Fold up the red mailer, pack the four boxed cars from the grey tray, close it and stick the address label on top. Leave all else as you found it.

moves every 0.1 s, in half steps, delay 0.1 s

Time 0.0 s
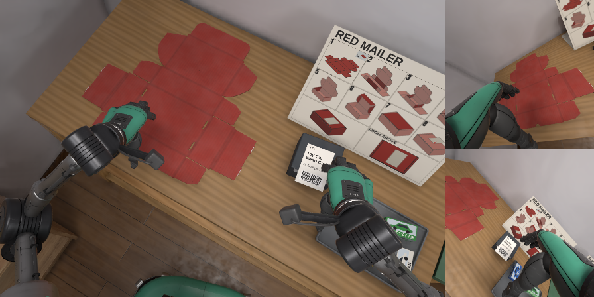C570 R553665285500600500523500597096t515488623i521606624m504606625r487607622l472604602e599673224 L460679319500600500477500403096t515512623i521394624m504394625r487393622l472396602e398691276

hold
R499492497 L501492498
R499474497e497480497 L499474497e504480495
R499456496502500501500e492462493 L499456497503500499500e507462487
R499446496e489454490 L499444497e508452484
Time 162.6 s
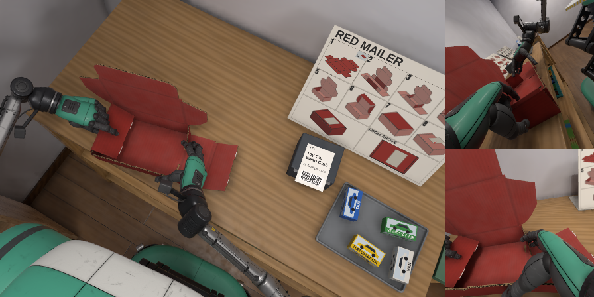C570 R471725321438565543556499583096t515486622i521606623m500617622r487610621l473604602e549711224 L422726343538592493410538521023t515474623i515415625m507456566r490460563l479460557e365692276

Lt500496500i500506500
Ri483520486 Lt500496500i500506500
Lt500496499i500506499
Lt500496499i501506499
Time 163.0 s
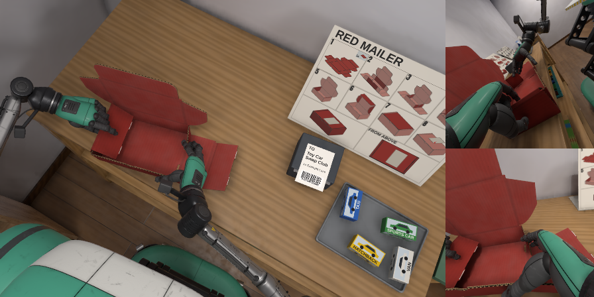C570 R471725321438565543556499583096t515486622i520608623m500617622r487610621l473604602e549711224 L422726343538592493410538521017t516470623i515418625m507456566r490460563l479460557e365692276

Lt500496500i501506500
Lt500497500i500506500
hold
Lt500497500i500506500
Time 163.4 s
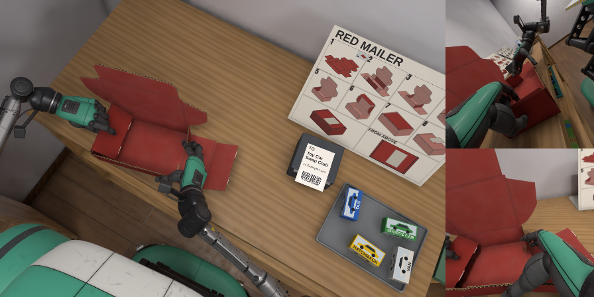C570 R471725321438565543556499583096t515486622i520608623m500617622r487610621l473604602e549711224 L422726343537592493410538521012t516467623i515422625m507456566r490460563l479460557e365692276

hold
Ri484519486 Lt500496499i501506499
Lt500495499i501506499
Ri484518487
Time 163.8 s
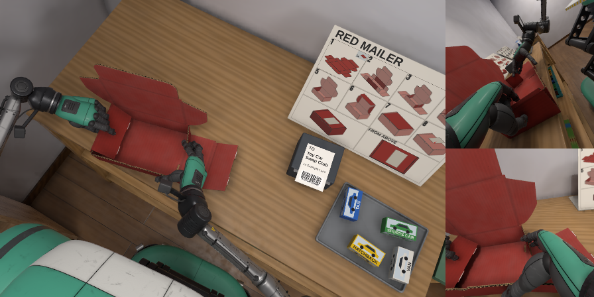C570 R471725321438565543556499583096t515486622i521608623m500617622r487610621l472604602e549711224 L422726343537592493410538521010t516466623i516425625m506456566r490460563l479460557e365692276

Ri484517487
Ri484516488 Lt500495499
Rt500499499i485515487r500500499l500502499 Lm500501504
R494506504t500495497i485517485m515464501r500505497l500506496 L501516496495502496500t500498500i500502500m500500502
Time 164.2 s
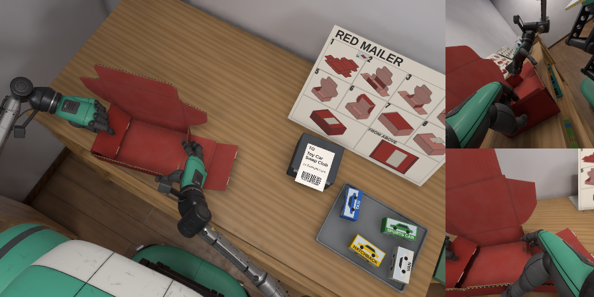C570 R471725321438565543556499583096t515485622i521608623m500616622r487610620l473605602e549711224 L422726343537593493410538521009t515465624i516426625m506456566r490460563l479460557e365692276

R497508509i485516485r500505497 L500500494492502487500t500501500i500499500m500500501
R498508516i485516485m515465500 L502486494489504477500t500501500i500499500
R500508517l499502498 L503474497489502471500i500499500
R498508512m514465501 L502472501492500468500
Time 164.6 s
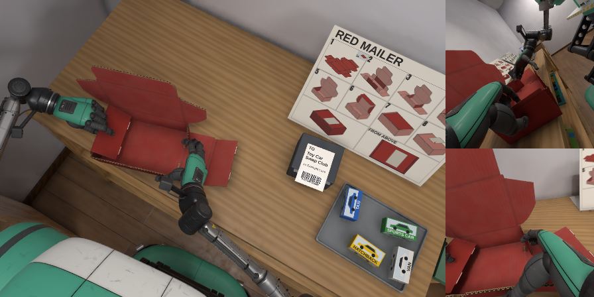C570 R471725324438565543556499583096t515481619i520604620m502617620r487614617l472610598e549711225 L422723342549586487416551520016t516471625i515423625m507456567r490460563l479460557e367694276

Ri486522488 L502482501492500469500t499499499m500500506r500500503l500501502
R496506501i486523488l499503498 L502492501494500476500t499492498i500508499r500500502
Ri486524488m513463502 L504502501497500486500m500500503r500499500l501500500
Ri486525487 L504508499t500490498i500506500r500500498e501500503
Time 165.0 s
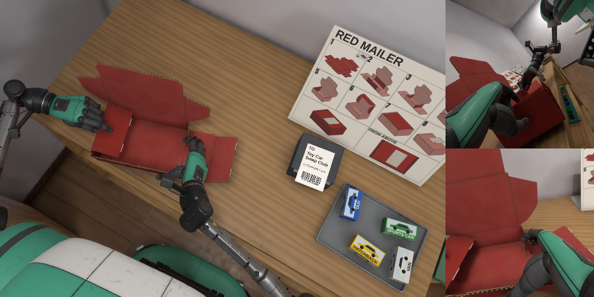C570 R471725324437565543556499583096t515481619i520607620m502619620r487614617l471611597e549711225 L422721342563576485426565518015t516471624i515426625m507456572r490459565l479461558e370697276

Ri486524487l500501499 L504516499500502500500t500490498r500500498
Ri486524486 L504520499501500504500l500500499
Ri486524485 L502524501502500507500t499492498i501504499
Ri486524484 L503528499503500510500t499493498m500500499
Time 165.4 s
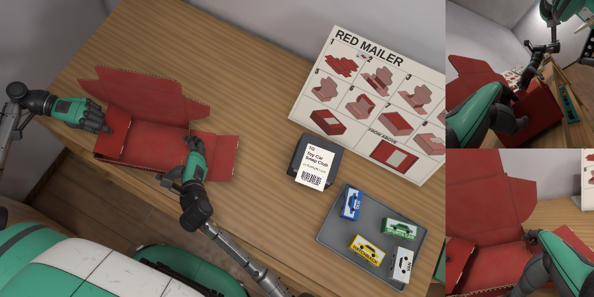C570 R471725324437565543556499583096t515480619i520610621m502620619r487614617l472612597e549710225 L422724342561578485424562518012t517469624i515427625m507456571r490460563l479461557e370696276

L504528499503500510500
Ri486524483 L504526499503500510500
L506528500500500511500t498496499
L506530500499500508500
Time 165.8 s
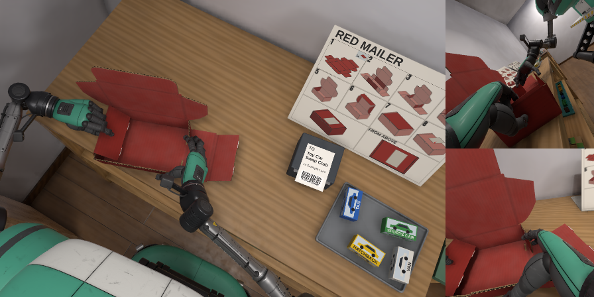C570 R471725324437565542555499583096t515480619i521612621m502621619r487614617l472612597e549710225 L422726342556582487421557520010t517466623i516426625m506455569r490460563l479461557e369696276

Ri486523483 L506530500498500506500t499497500
hold
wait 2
R497504503t500504502i495503498m508481504r500496502l500496503 L504522499
Rt500509505i499494503m503491503r500490504l500491506 L502514501
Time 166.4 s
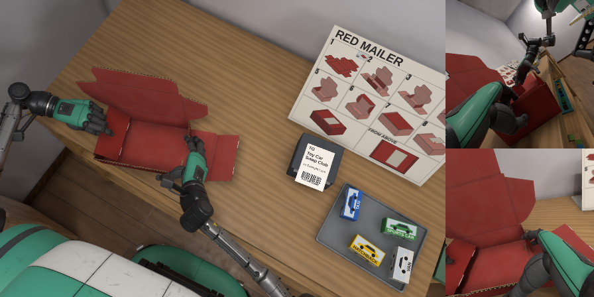C570 R471726324437565542555499584096t515481619i522613621m503621619r487614618l472611597e549710225 L422726342555583488420556521010t517466624i516426625m506454569r490460563l479461557e369696276

R498504506t500506503i499493503m501493501r500495503l500495504 L504512501
R500506506t500504502i498493503m501495501r500496502l501496503
Rt500508502m500494501
Lt499497499r500500499
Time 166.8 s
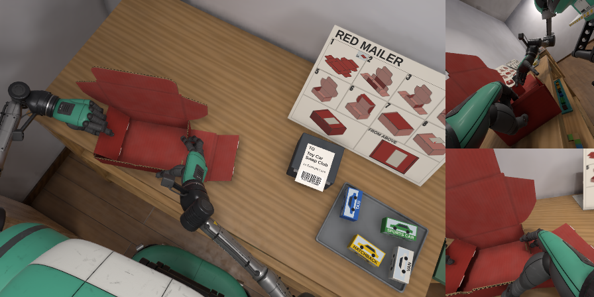C570 R471726325436564542554500584096t516486622i522605625m504618619r487607621l472605602e549710225 L422726342554583487420556520010t517466624i516427625m506455570r490460563l479461557e369696276

Rt500508503i499498501m500494503r500498500l500499501
Rt500507502i499498501 Ll500500499
Rt500507502
Rt499511502i499495501m501491503r500498500l500499501
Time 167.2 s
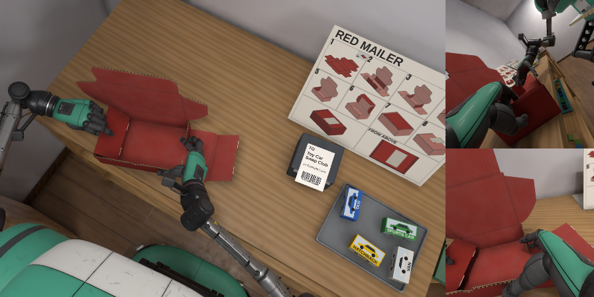C570 R471726325436564542555500584096t516493625i521600626m504616620r487605621l472603603e549710225 L422726342554583487420556520009t517466624i516427625m506455570r490460562l478461556e369696276

Rt499511502r500497500l500498501
Rt499511502i500497501m500492503r500497500 Lm500501500
Rt500510502i500500499m500494502l500499501 Lt499496499i500505500
Rt500510502i500501500r500499500
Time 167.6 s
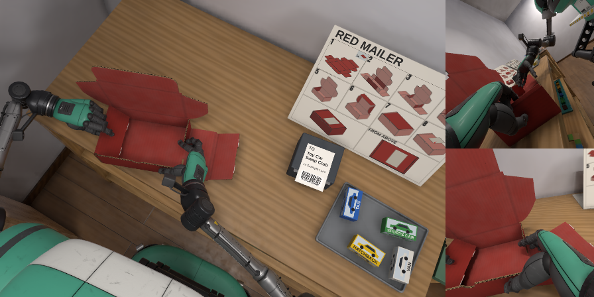C570 R471726325436564541555501584086t515500626i521593628m503610623r488602621l473599605e549710225 L422726342554583487420556520009t517466623i516427625m506455570r490460562l478461556e369696276

Rt500510501i500499500m501494502r500499500
Rt500511501 Lt499495499
Rt500507501 Lt499495499i500505499
Rt500503499i500500499m500497501r500498500l500498501 Lt499495499i500506499m500501500r500499499
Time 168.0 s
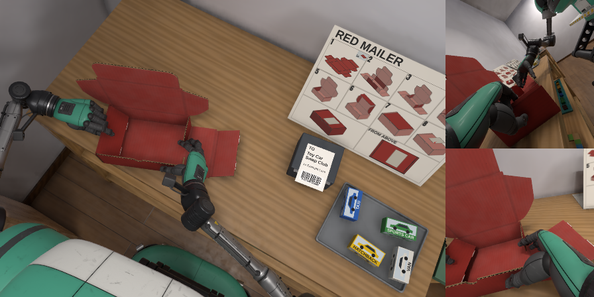C570 R471726325436564541554501584076t515508627i521592628m504605625r488601621l472600604e549710225 L422726342554583487420556520008t517464623i515428625m506455570r490460562l478461556e369696276

Rt500498499i500502499m500499501r500497500 Lt499495499m500501499r500499498l501499499
Rt500494499i500504499m500501500 Lt499494499i501507499m500501498l501499498
Rt500480496i500511498m500499500r500505500l500504498 Lt499495499m500500497r500500497l501499498
Rt500483497i500510498m500499500 Lt499497499i501504499r500499498l500499498
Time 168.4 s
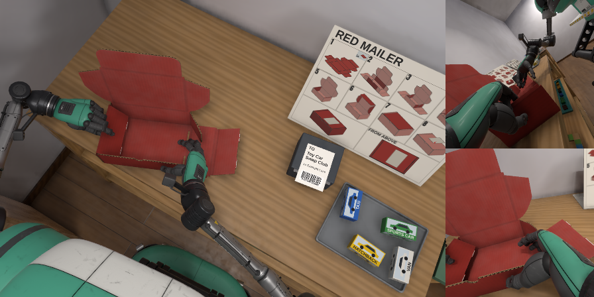C570 R471726325436564541554501584085t515501626i521597627m504604625r488600621l472599605e549710225 L422726342554583487420556520007t517464624i515428625m506455568r490459560l479460554e369696276

Rt500489498 Lt499499499i501503499m500501498l500500499
Rr500501500 Lt498500500i500502500m500502500
Rt500501500 Lm500502501r500500502l500501501
Lt499496499i501506499
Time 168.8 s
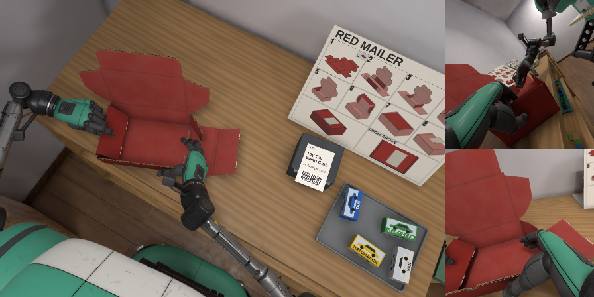C570 R471726325436564541554501584096t515490624i521603625m504603625r488604621l472603603e549710225 L422726342554583487420556520008t517464624i515427625m506455567r490458559l478459554e369696276

R502500501 Li501506499m500501499r499500500
R512488496t500497499i500503499m500503500r500503500l500502499 L503516499t499498499i500504499r500500499l501499499
R527474490t500500501i500499500m501500500r500499500l500499500 L503520499t499499500i500503500m500501500l501500500
R553466487t500495498i500504498m500505498r500504499l500504498e550478484 L503522499r500500501
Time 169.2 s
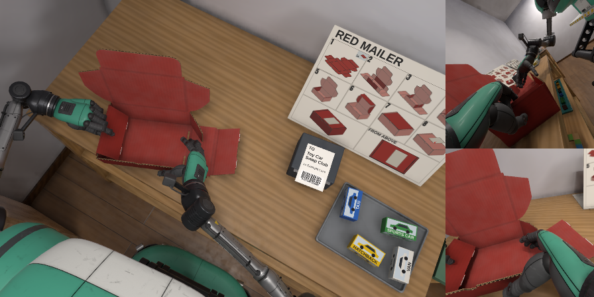C570 R473725324436564541554501584096t515489623i521605625m504604625r487606621l472603603e551710224 L422726342555583487420556520008t516464624i515427625m506455567r490458560l479460554e369696276

R577468487t500498499i500502500m500501500r500500501l500501500e566468475 Lt499497499i501505499
R584476492496494499500t500495498i500506497m500506498r500506498l500506496e573460475 Lt499498499i501504499
R575484497492488497500t500490495i500510494m500510495r500510495l500507495e567454484 Lt499499500
R550492507486480497500t501487493i500514491m500515491r500514491l500512491 Lt499498500m500502501l500500501
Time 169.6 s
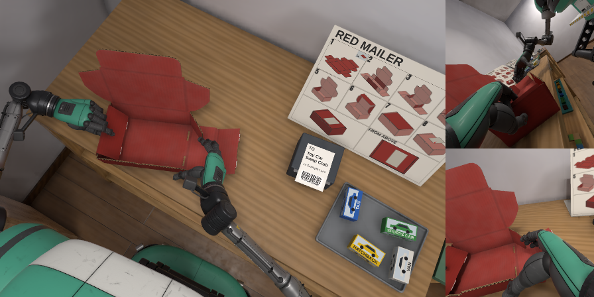C570 R487719321435565539553501585096t514485622i521608623m504609624r487609620l472605602e564702220 L422726342555583487420556520008t517464623i515427625m506455567r490458561l479460554e369696276

R526494518482476496500t501485490i500515489m500516488r500514490l498515487 Lt499494498i500508499m500502500r500500499l500499500
R504496525480472495500t502485489i500515489m500514489r500514489l497514486 Lt500493498i501509499m500501499r500500497l500499498
R494498530482472496500t499490491i500510492m500509492r500510491 Lt499495498i501507499m500500498
R480500533487478495500t499495494r500506495 Lt499497499i501505499r500499497
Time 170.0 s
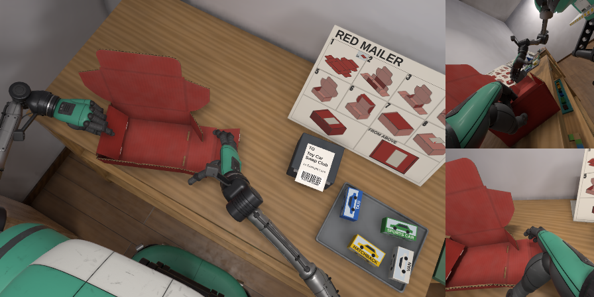C570 R491718323432571520538510592096t516466610i521627610m504628611r487627608l470623586e569693227 L422726342555583487420556520007t517463624i515428625m506454567r490458559l478459553e369696276

R464502536491486497500 Lt499498500i500503500r500500499
R456504529 Lm500503500r500500501l500500501
R458504517 Lt499497499i500505499
R463504508 Lt499498499i501504499
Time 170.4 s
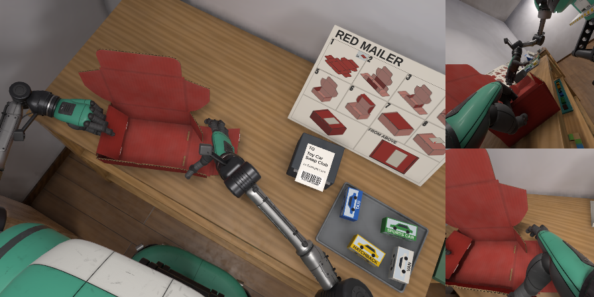C570 R484718329432573510530515594096t515464606i521630607m504630608r487631605l469625583e564693236 L422726342555583487420556520008t517464624i515427625m506454567r490458559l478459553e369696276

R464504506e481502519 Lt499499500i501503500m500502501r500500501
R468504508 Li500502500r500501502l501501501
R469500508 Lt499496499i500506499
R472500507 Lt499497499i500505499r500501500
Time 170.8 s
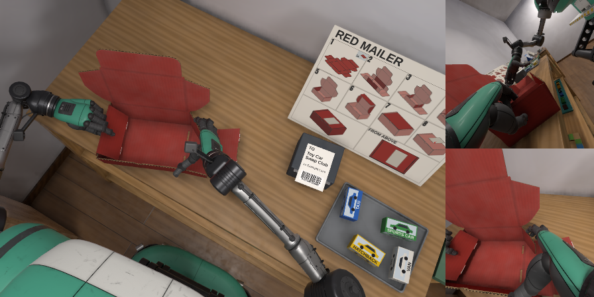C570 R478718330432572510530515594096t515464606i521630607m504630608r487631605l469625583e560694239 L422726342555583487420556520008t517464624i515427625m506454567r490459560l479460554e369696276

R476502506 Lt499499500i501503500r500500499
R483502505 Lt499500500r500499500
Li500502500m500502502r500500501l500500501
Lt499501500i500502500r500500502l500500502
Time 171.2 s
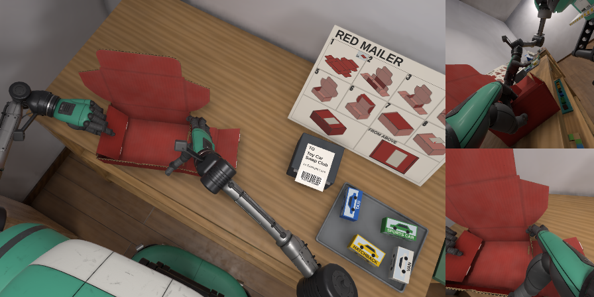C570 R474718330432573510530515594096t515464606i521630607m504630608r487631605l469625583e558694241 L422726342555583487420556520008t517464624i516427626m506454567r490459560l479460554e369696276

Rm501500501 Li500501500m500502503r500501502
Lm500502503r500500502l500500502
Lm500501504
Lr500500501
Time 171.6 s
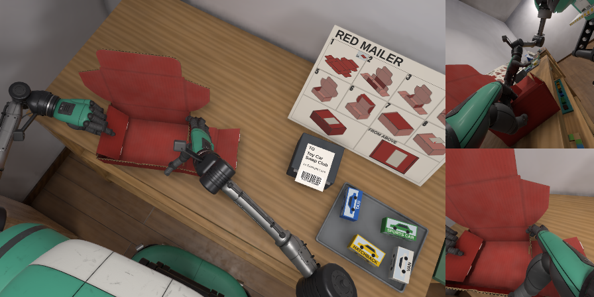C570 R474718330432573511530515594096t515464606i521630607m504631608r487631605l469625583e558694241 L422726342555583488420556520009t516465624i515425626m506456569r490459563l478460557e369696276

Lt499501500m500501503r500501501l501500501
Lt499500500
L501502503500500500500i500504499
Rm501499500 Lt500499500m500501502
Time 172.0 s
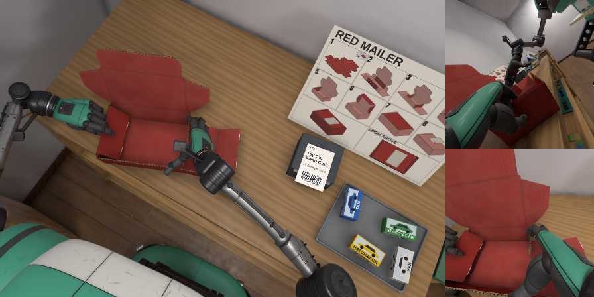C570 R474718330432573511530515594096t515464606i521630607m504631608r487631605l469625583e558694241 L422726342555582488420557520009t515465624i515425626m506456570r490460564l479460558e369696276

L501502503r500499499l500500499
hold
hold
L500500500500500500500
hold
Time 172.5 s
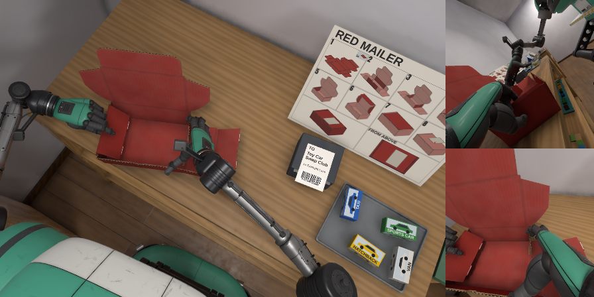C570 R474719330432573510530515594096t515464606i521630607m504631608r487631605l469625583e558694241 L422726343556582488420557520009t515465624i515425625m506457571r490459563l479460557e369696276

hold
Rm501499501
Li500503500
R495506496 Li500501500
R490514492 Lt500501500i500499500
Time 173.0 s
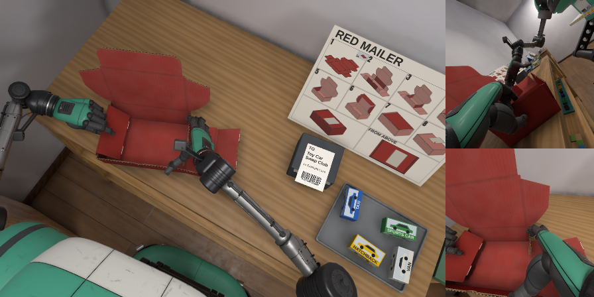C570 R474719330432573510530515594096t515464606i521630607m504631608r487631605l469625583e558694241 L422726343556582488420557520009t515466624i515425625m506457571r490459563l479460557e369696276

R490522488505500504500
R493526485511500506500 Lt500502500i500499500
R498532482514500509500 Lt500503500i500499500
R498534482517500512500t500501501i498498502m500497502r500499501l501499502 Lt500505500i500497500
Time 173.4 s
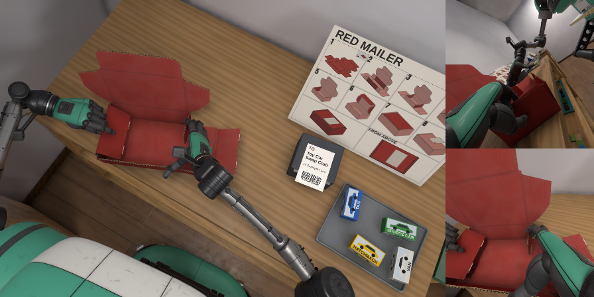C570 R472722328430570515530510595096t515464606i524631606m504631608r487631605l469625583e558699236 L422726343556582488420557520012t515467624i515422625m506457571r490459563l479460557e369696276

R499528491515506512500t500504505i497494505m500494505r500495505l502496505 Lt500516500i500491500m500500501r500500501l500500501
R501520504512512508500t500505506i496493506m500493506r500494505l502495506 Lt500519500i501488499m500500503r500500502l500500502
R503514514507512505500t500510508i495488509m500488509r500489508l502492509 Li501489499
R507512515502510501500t500508506i495496502m501497501r500495504l501496504 Li501493499m500499504r500500502
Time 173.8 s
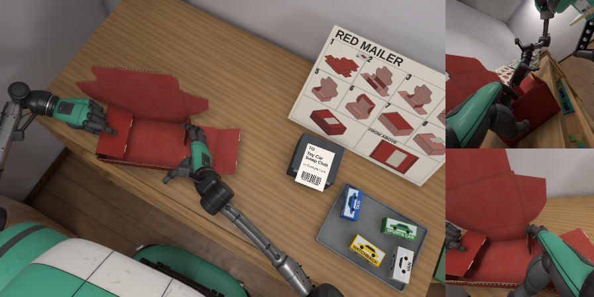C570 R472725328427563528535500594096t515469612i526625612m503626613r487624610l471619590e555705229 L422726343556582488420557520037t515485624i515409625m506457573r490459565l479460559e369696276

R510512514498508499500t500506503i495495502m501497500r500496503l501497503 Lr500501501l500501501
R510514514497508501500t500501500i495500500m501501499 Li500499500
R507514511i495499501m501498501r500498501l500499501 Li500501501
R504514506i495499501r500498501l500499501 Li500503501
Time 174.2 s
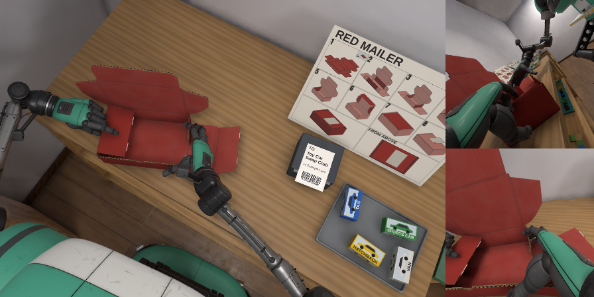C570 R473725330429563532540498592096t516474615i525621614m502625612r487620613l472617593e554706228 L422726343556582488421557520042t515488624i515406624m506456575r490460566l478461560e369696276

R503512503t499502501i496498501m502495503r500497502l500497502 Li500504501
R503512503496500501500t499503502r500497502 Li500505501
Li500505501
Rt500502501m501496503 Li500505500
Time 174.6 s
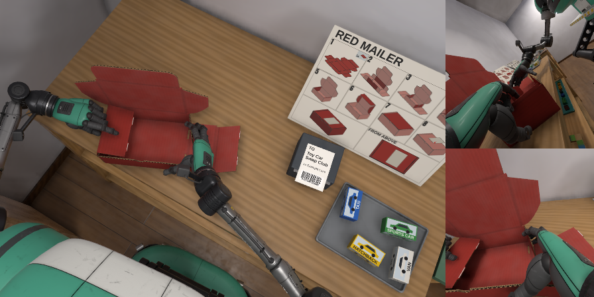C570 R474726331429563533540497592096t515475615i526619615m503624613r488617615l472613595e553706228 L422726342556582488421557520041t515488624i515408625m506456575r490460566l478461560e369696276

Li499505500
Ri495499500
Lm501500500
Li500503500
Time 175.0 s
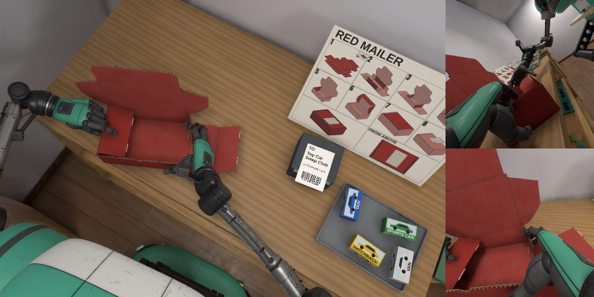C570 R474726331429563533540497592096t516476616i526618616m503624614r488616616l472613595e553706228 L422726342556582488421557520039t515488624i515411625m506456575r490460566l478461560e369696276

hold
hold
hold
Lm499500500
hold
Li501502500
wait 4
Li500502501
hold
Ri494500501
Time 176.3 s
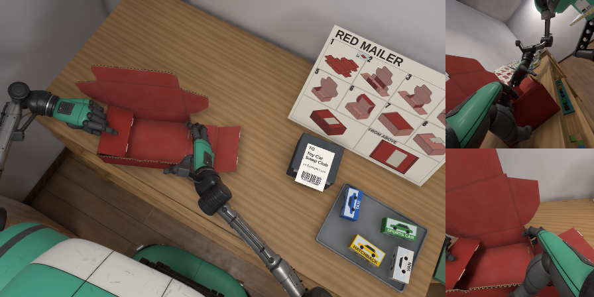C570 R474726331429563533540497592096t516476616i526618615m503624614r488616616l472613595e553706228 L422726342556582488421557520039t515488624i515412626m506456574r490460566l478461560e369696276

Rt501500500 Lm500501501
hold
hold
Rt499501500i495499499 Li500501499
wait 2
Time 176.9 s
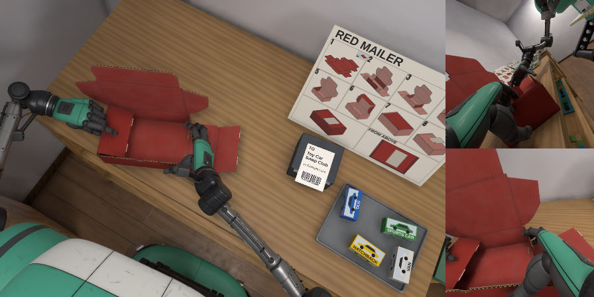C570 R474726331429563533540497592096t516477616i526618616m503624614r488616616l472613595e554706228 L422726342556582488421557520038t515488624i515412625m506457575r490460566l478461560e369696276

hold
Li500501500m500499499
Ri495500500 Lt500505500i500495500
R500512500 L501502498495492507500t500511500i500488500
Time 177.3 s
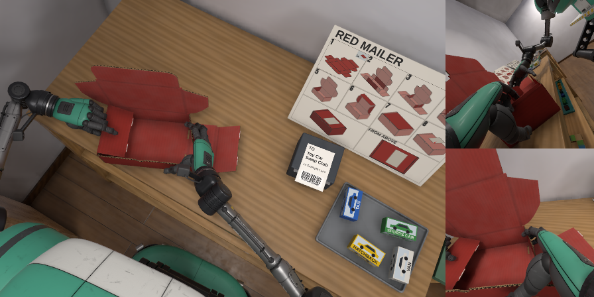C570 R474726331429563533540497592096t516477616i526617616m503624614r488616616l472613595e553706228 L422726342556582488420557520040t515489624i515411625m506456574r490460566l478461560e369696276

R500514500 L501500492495482509500t500512500i500486499
R500516500 L501492490495476507500
L503482492498476506500t500505500i500497500m500500501
R501518503 L498462493500484513500t500508500i500497499
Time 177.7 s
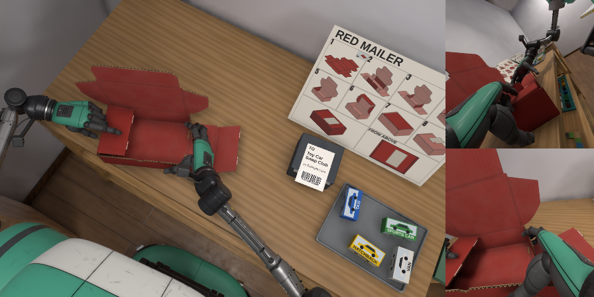C570 R474726331429563533540497592096t516477616i526618616m503624614r488616616l472613595e553706228 L422724341552585494415552506060t515501624i515396624m506456574r490460566l478461560e366696268

R501520503 L491448488500494519500t500512499
L491458490501500515500
L497484497500500506500
L499500502
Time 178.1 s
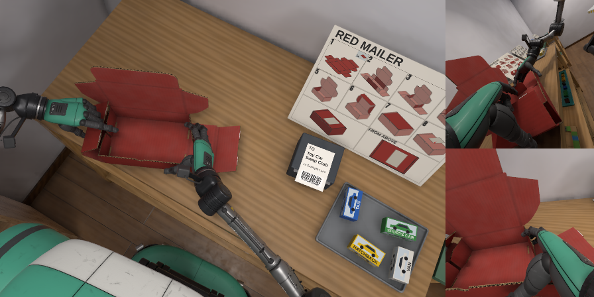C570 R474726331429563533540497592096t516477616i526617616m503624614r488616616l472613595e553706228 L421717339545589495411545505071t515512623i515395623m506456574r490460566l478461560e362693266

Rt500500501
hold
Rt501500500i494501500
hold
L499500504
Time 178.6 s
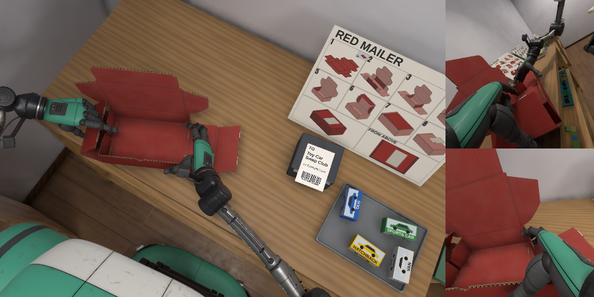C570 R474726331429563533540496592096t517477616i526617616m503624614r488616616l472613595e553706228 L421717339545589495411545505072t515512623i515395623m506456574r490460566l478461560e362693266

hold
Rt499500500
L501502504
hold
hold
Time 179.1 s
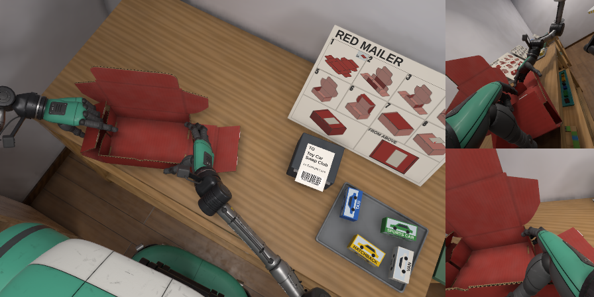C570 R474726331430563533540497592096t517476616i526617617m503625614r488616616l472613595e553706228 L421717339545589495411545505072t515512623i515395623m506456574r490460566l478461560e362693266

Ri493500500
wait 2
Rm502496502
hold
Li502500500m500500511r500501505l501500501
Li504500501m499491532r499498527l501502514
Rt499500500 Li505499501m498462547r496472551l499490538
Li504500501m498441537r496439548l493458546
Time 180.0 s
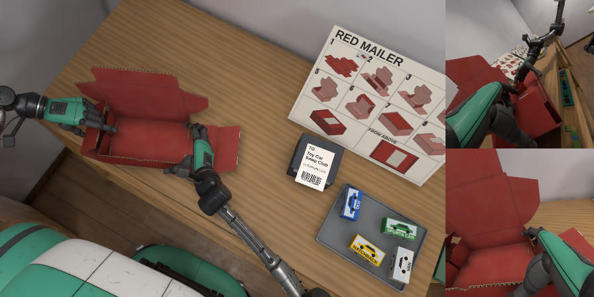C570 R474726331430563533540497592096t517476616i526617617m503625614r488616616l472613595e553706228 L421717339545589495411545505077t515512623i519394624m505447608r489458596l480463577e362693266

Lm499448517r498440527l492438528
Lm500468502r501466505l495449506
Lm500489499r501485498l499473493
Lm500498500r500492499l500490495
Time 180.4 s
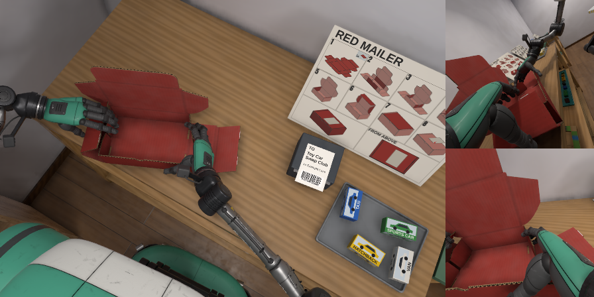C570 R474726331430563533540497592096t517476616i526617617m503625614r488616616l472613595e553706228 L421717339545589495411545505096t515512623i521394624m504393625r488399622l472401605e362693266

Rm502495502 Lr500494499l500495497
hold
hold
Ri493501499
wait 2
Rm502495503
hold
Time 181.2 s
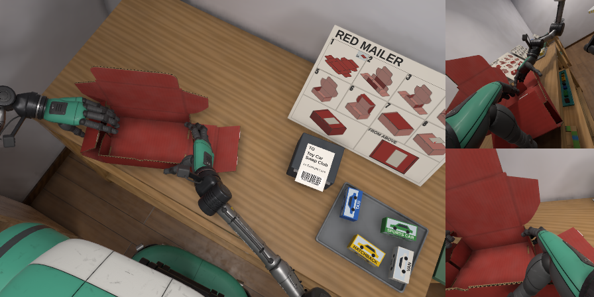C570 R474726331430563533540497592096t518476616i526617616m503625613r488616616l472613595e553706228 L421717339545589495411545505096t515512623i521394624m504394625r487393622l473399604e362693266

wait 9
Rt500501500
hold
hold
Rt498501501i495501500
hold
hold
Rm501496502
Ri494500499
hold
Rt501500500
hold
